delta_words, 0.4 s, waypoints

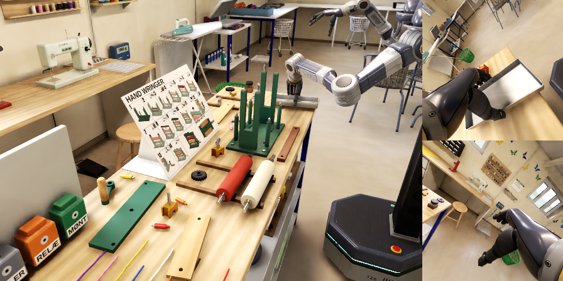R 603 288 1873, -38 91 17, -83 -42 36, 96, tips 15 -12 123, 21 106 124, 4 106 125, -13 107 122, -28 104 102. L 416 567 1504, -1 100 -1, -33 -1 -95, 79, tips 16 0 124, 21 -94 125, 4 -94 125, -13 -94 122, -27 -92 108. Base. Camera 600, 0 47 88, 100 0 0

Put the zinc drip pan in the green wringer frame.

R right 0 tipaway 0 L up 46 near 1 tipaway 1 close 14t499459496i500522500m501511499r501505500l500503501 B500500500
